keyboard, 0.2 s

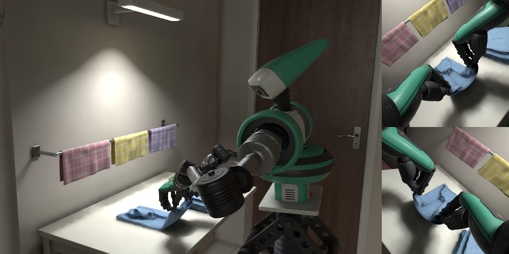R -7 489 1308, -15 98 -12, -98 -13 16, 0, tips 14 40 124, 23 49 125, 4 52 125, -13 47 122, -28 49 109. L -54 488 1210, 0 98 18, 67 13 -73, 0, tips 13 -45 123, 22 -51 126, 1 -51 125, -13 -47 121, -28 -49 110. Base. Camera 1414, 0 15 99, 100 -1 0

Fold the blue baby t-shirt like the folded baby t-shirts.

R> a9 r11 w6 k1 l1 L> a10 r10 w4 k1 l1
